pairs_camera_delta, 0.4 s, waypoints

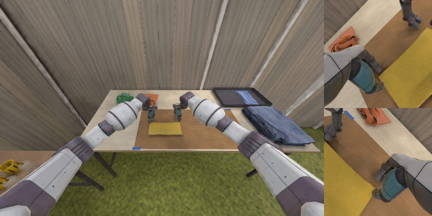R 143 91 950, 7 90 44, -24 -41 88, 30, tips 22 33 153, 30 83 154, 6 83 155. L -97 104 933, -7 90 44, -24 41 -88, 30, tips 22 -32 153, 30 -83 155, 5 -83 154. Base. Head 0 42. Camera 1550, 0 -74 -67

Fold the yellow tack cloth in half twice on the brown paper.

R: position x=+9 y=-32 z=-24 rotation rx=+11.4 ry=-3.2 rz=+1.0 thumb thumb_x=+0 thumb_y=-1 thumb_z=+0 index index_x=+0 index_y=+1 index_z=+0 middle middle_x=+0 middle_y=+0 middle_z=+0 | L: position x=-9 y=-33 z=-24 rotation rx=+11.0 ry=+2.8 rz=-1.3 grip=-1 thumb thumb_x=+0 thumb_y=+0 thumb_z=+0 index index_x=+0 index_y=+1 index_z=+0 middle middle_x=+0 middle_y=-1 middle_z=+0 | head pan=+0.0 tilt=-0.1
